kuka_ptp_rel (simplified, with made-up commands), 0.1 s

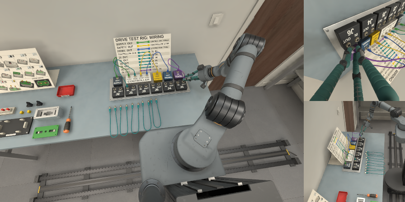R joints 49 -14 71 95 63 51 -148, 586 -180 92, 41 53 -74, -52 80 29, 17. Torso joints 892. Base. Head -8 62. Camera 4 160 906, 46 -7 -88, -14 -99 0

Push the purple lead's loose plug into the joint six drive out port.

PTP_REL {A1 0.24, A2 0.15, A3 0.79, A4 -0.78, A5 -0.30, A6 0.75, A7 -0.41}
GRIP(0.0)
